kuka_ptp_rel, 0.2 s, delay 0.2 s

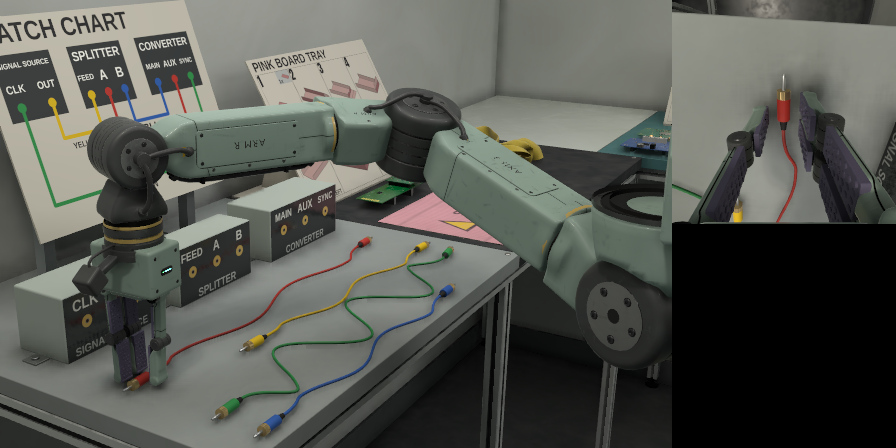R joints 37 108 -89 91 -71 91 -28, 758 91 23, -1 0 -100, 99 -15 -1, 27. Torso joints 570. Camera 233 886 489, 33 -89 -31, -94 -35 0

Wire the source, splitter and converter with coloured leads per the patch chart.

PTP_REL {A1 -0.04, A2 0.01, A3 -0.05, A4 -0.05, A5 0.01, A6 0.07, A7 -0.04}
GRIP(0.5)
